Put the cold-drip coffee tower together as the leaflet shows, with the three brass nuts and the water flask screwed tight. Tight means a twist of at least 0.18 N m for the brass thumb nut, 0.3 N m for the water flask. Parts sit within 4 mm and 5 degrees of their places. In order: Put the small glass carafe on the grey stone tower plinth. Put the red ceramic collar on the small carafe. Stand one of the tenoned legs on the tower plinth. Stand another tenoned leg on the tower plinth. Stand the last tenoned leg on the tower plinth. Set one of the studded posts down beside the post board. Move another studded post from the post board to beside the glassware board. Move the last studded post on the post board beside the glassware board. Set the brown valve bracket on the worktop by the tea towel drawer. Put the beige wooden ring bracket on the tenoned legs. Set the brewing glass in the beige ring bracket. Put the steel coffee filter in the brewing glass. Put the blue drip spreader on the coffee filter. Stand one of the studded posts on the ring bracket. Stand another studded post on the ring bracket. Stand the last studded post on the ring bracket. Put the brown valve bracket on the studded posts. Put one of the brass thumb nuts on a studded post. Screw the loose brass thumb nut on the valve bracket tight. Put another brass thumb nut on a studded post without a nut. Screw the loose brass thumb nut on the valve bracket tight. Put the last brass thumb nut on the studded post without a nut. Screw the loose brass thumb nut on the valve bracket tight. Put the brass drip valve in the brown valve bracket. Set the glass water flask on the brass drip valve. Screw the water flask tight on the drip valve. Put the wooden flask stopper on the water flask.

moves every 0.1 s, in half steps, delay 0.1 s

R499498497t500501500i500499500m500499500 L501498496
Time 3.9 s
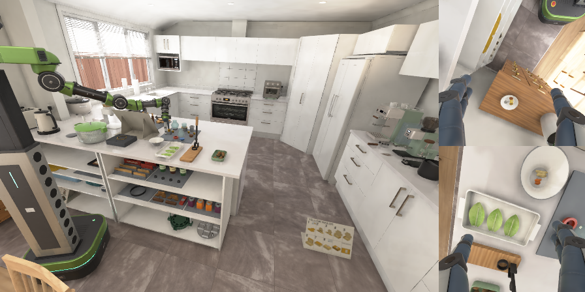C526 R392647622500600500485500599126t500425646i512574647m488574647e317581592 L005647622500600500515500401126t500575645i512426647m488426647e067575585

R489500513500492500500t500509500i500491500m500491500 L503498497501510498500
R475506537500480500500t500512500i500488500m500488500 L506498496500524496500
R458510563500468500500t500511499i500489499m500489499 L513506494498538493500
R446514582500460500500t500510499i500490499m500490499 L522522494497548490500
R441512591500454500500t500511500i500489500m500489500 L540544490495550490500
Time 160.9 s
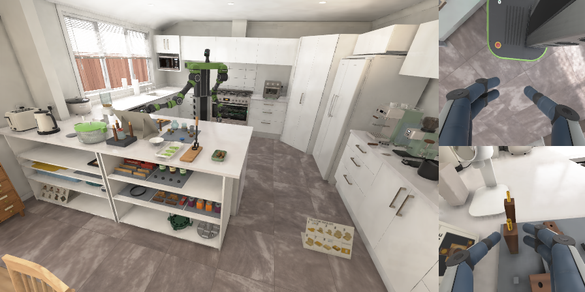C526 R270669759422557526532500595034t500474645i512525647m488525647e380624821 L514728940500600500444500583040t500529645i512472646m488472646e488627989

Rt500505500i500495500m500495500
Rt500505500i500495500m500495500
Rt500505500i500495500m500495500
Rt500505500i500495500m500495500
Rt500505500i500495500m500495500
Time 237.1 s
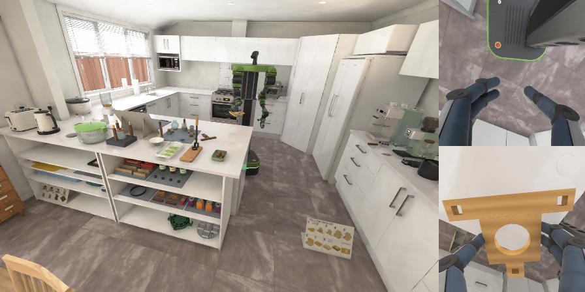C526 R562639751499600501470499596083t500450645i512550646m488550646e562646826 L678728888500600500489500599040t500529645i512472646m488472646e673627947

B539569455
B539569456
B539568456
B539567457
B538566457
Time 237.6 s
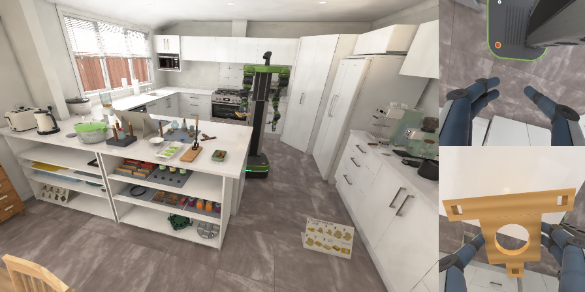C526 R577639745499600501486499599083t500450645i512550646m488550646e589646819 L714728862500600500505500600040t500529645i512472646m488472646e718627920

B537565459
B536563460
B534560461
B533558462
B532556464
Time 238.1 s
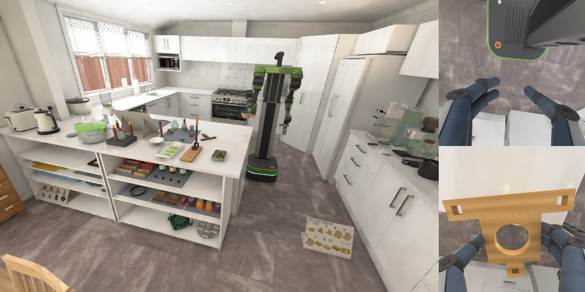C526 R590639736500600501500499600083t500450645i512550646m488550646e613646808 L742728833500600500519500598040t500529645i512472646m488472646e755627889

B530554466
B528551468
B527548469
B525544471
B523541474
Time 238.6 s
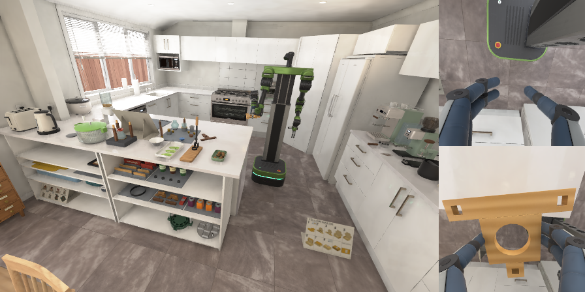C526 R600639729500600501512499599083t500450645i512550646m488550646e631646797 L762728806500600500531500595040t500529645i512472646m488472646e783627860

B520537477
B518534479
B516530481
B514526483
B512521486
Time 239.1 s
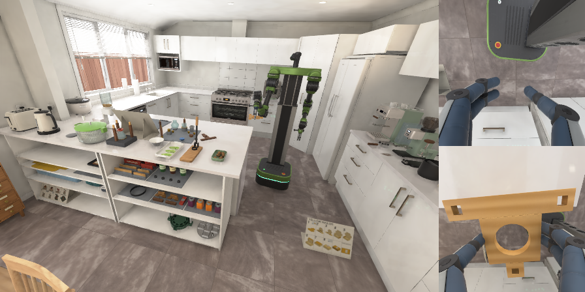C526 R605639723500600501520499598083t500450645i512550646m488550646e643646788 L774728787500600500538500592040t500529645i512472646m488472646e799627838

B510517489
B507513492
B504509494
hold
hold
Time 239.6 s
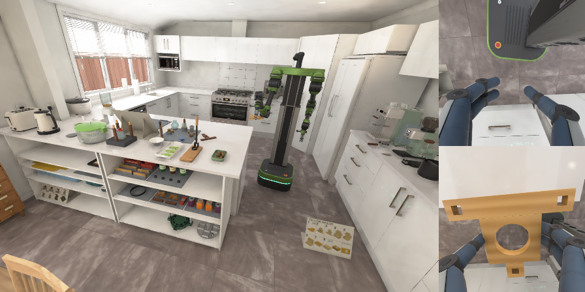C526 R607639720500600501523499597083t500450645i512550646m488550646e648646784 L778728779500600500541500591040t500529645i512472646m488472646e806627828

hold
hold
hold
hold
hold
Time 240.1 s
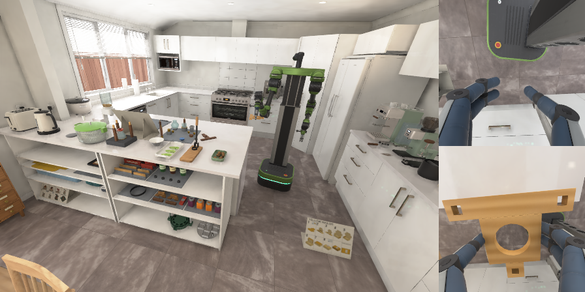C526 R607639721500600501523499597083t500450645i512550646m488550646e648646784 L777728780501600500541500591040t500529645i512472646m488472646e806627828

hold
hold
hold
Ri500470496m500470496 B501500500
B503500500
B507500501
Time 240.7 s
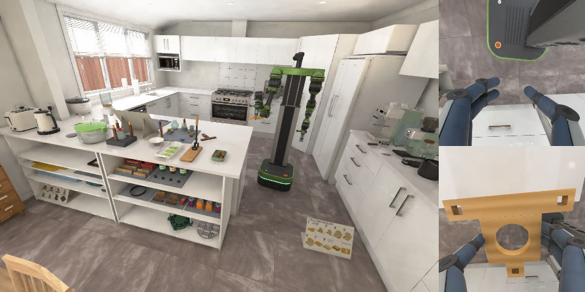C526 R607639721500600501523499597083t500450645i512550646m488550646e648646784 L777728780500600500541500591040t500529645i512472646m488472646e806627828

B510500501
B513500501
B517500501
B520500502
B523500502
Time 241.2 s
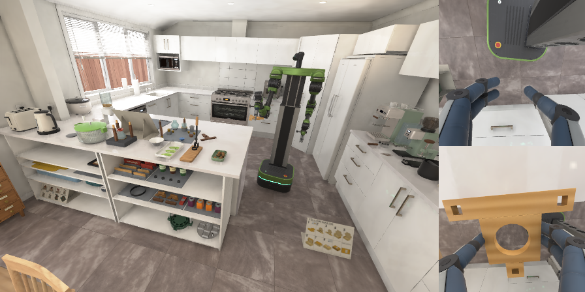C526 R605639714500600501523499597083t500450645i512550646m488550646e646646778 L775728774500600500541500591040t500529645i512472646m488472646e804627823

B526500502
B529500502
B532500502
B535499503
B538499503
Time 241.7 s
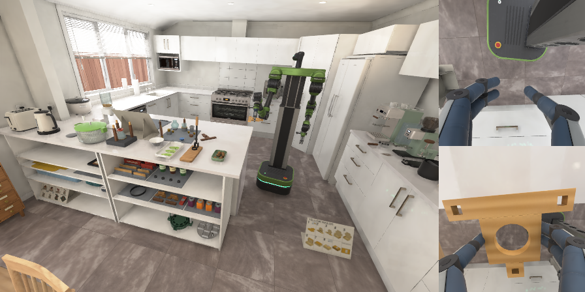C526 R600639700500600501522499598083t500450645i512550646m488550646e640646765 L769728761500600500540500592040t500529645i512472646m488472646e798627811

B541500503
B544500503
B546500504
B549500504
B551500504
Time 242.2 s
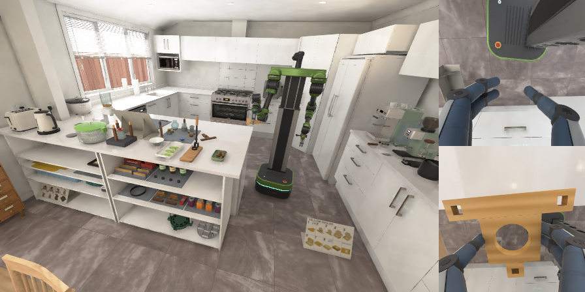C526 R592639678500600501521499598083t500450645i512550646m488550646e632646745 L761728741500600500539500592040t500529645i512472646m488472646e789627792

B554500504
B556500505
B558500505
B560500505
B562500505
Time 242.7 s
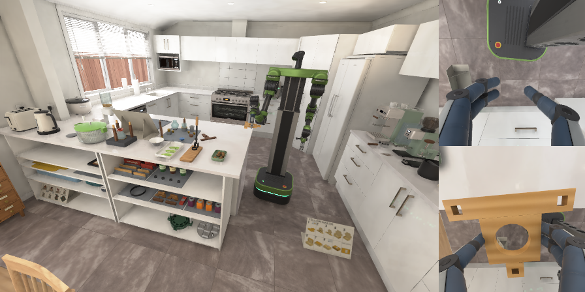C526 R582639650500600501519499598083t500450645i512550646m488550646e621646717 L750728716500600500537500593040t500529645i512472646m488472646e778627768

B564500505
B565500505
B567500505
B568500506
B570499506
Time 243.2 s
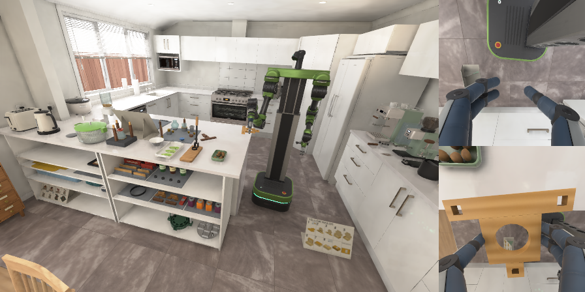C526 R571639617500600501517499598083t500450645i512550646m488550646e610646685 L738728686500600500536500593040t500529645i512472646m488472646e765627738

B571500506
B572500505
B573500505
B574499506
B574500506
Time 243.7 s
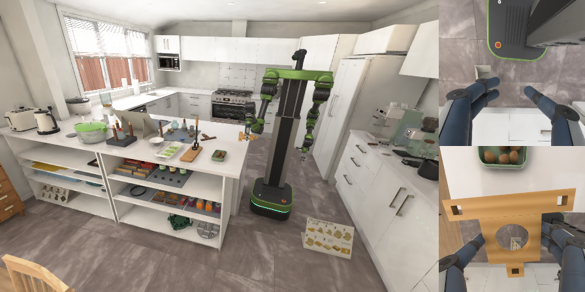C526 R560639580500600501516499599083t500450645i512550646m488550646e597646650 L725728652500600500534500594040t500529645i512472646m488472646e751627706

B574500506
B575500506
B575500506
B575500506
B575500506
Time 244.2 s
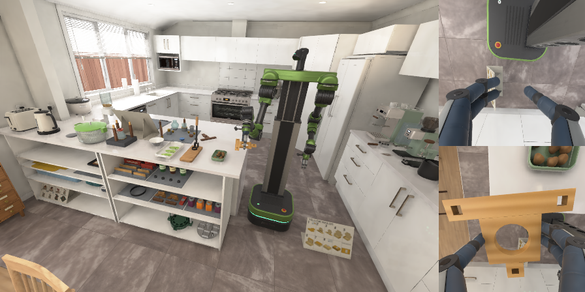C526 R549639541500600501513499599083t500450645i512550646m488550646e585646611 L713728617501600500532500595040t500529645i512472646m488472646e738627671

B575500506
B574500506
B573500506
B573500506
B572500506
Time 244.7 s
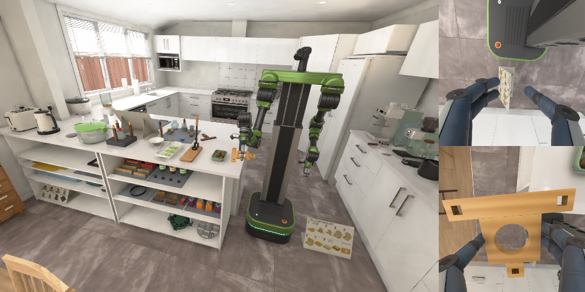C526 R539639502500600501511499599083t500450645i512550646m488550646e573646573 L701728582501600500530500595040t500529645i512472646m488472646e725627636

B571500506
B570500505
B569500505
B567500505
B565500505
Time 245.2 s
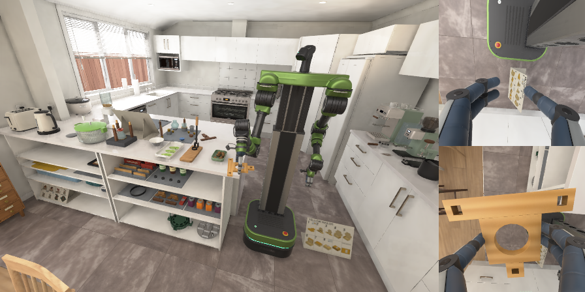C526 R531639465500600501509499600083t500450645i512550646m488550646e563646537 L691728548501600500528500596040t500529645i512472646m488472646e713627603

B564500505
B562500505
B560500505
B558499505
B557499505
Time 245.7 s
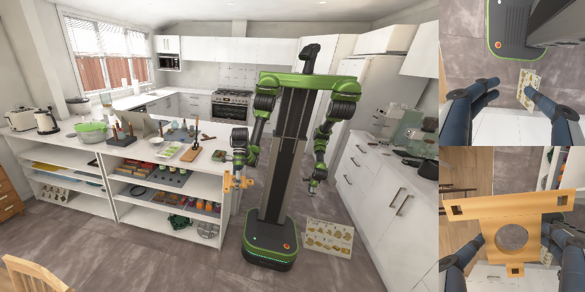C526 R524639432500600501507499600083t500450645i512550646m488550646e555646504 L683728518500600500526500597040t500529645i512472646m488472646e704627573

B554500504
B552500504
B549500504
B547500504
B544500503
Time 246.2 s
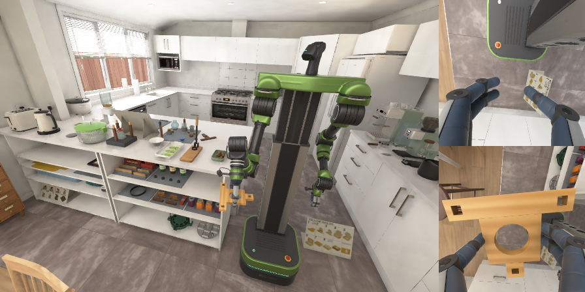C526 R518639405500600501506499600083t500450645i512550646m488550646e548646476 L676728493500600500525500597040t500529645i512472646m488472646e696627547

B541500503
B538500503
B535500503
B533500503
B530500503
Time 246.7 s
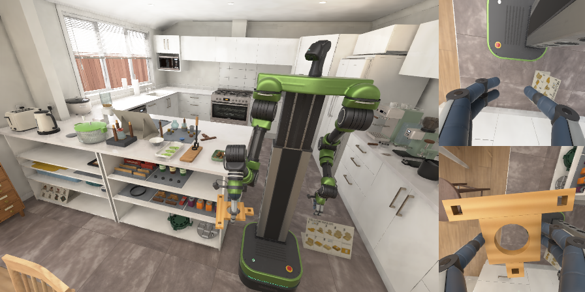C526 R515639384500600501505499600083t500450645i512550646m488550646e543646455 L671728474500600500524500597040t500529645i512472646m488472646e691627528

B526500502
B523500501
B520500501
B517500502
B514500502
